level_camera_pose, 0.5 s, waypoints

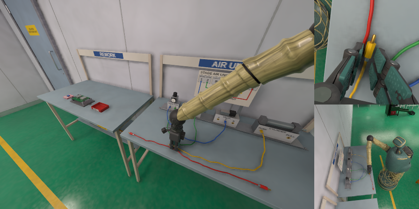R 112 576 416, 3 100 0, 46 -1 89, 22. Base. Camera 600, 0 54 84, 100 0 0
R528644354503600500546499589022 B500500500

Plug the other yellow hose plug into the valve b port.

R528644354503600500546499589000
